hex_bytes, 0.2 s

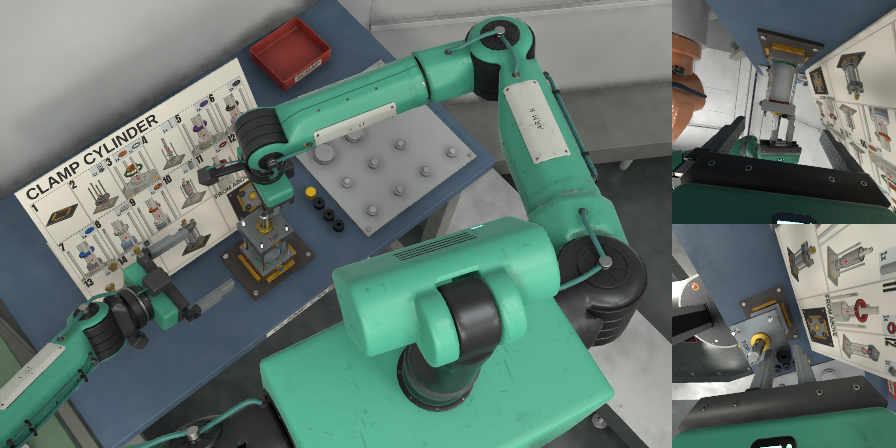R -66 1289 642, 0 100 0, -49 0 87, 27. L -167 1298 536, 72 21 66, -67 0 74, 110. Base. Camera 1436, 4 91 42, 100 -4 0

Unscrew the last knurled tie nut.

8007FF8007F37FD806E12800800800800800800006800800800
